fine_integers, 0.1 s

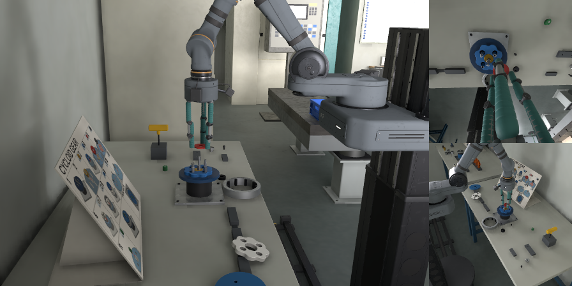R 514 -91 161, 0 -1 -100, 70 -71 0, 41. Base. Camera 559 1097 532, -7 -95 -30, -100 7 2
51361,-9121,16121,28997,11948,-28,4144,0,0,0

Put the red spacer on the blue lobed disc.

51928,-6167,15921,29020,11972,8,3799,3,-1,0
